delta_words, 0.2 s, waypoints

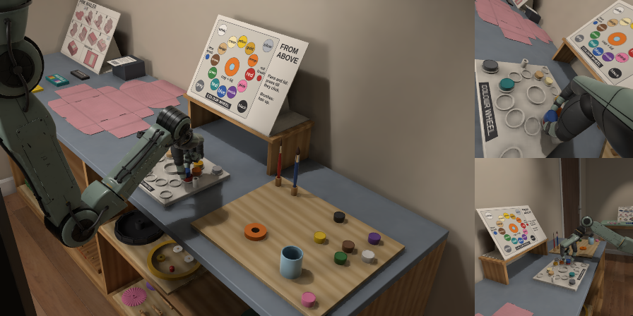R -146 776 1229, 1 100 4, 21 -4 98, 14, tips 20 33 149, 21 80 150, 8 52 89, -13 48 80. Base. Camera 831, 1 51 86, 100 -2 0

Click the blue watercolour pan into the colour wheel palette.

R left 1 up 7 close 14t502514496i502486496m500500496r500500496 B500500500
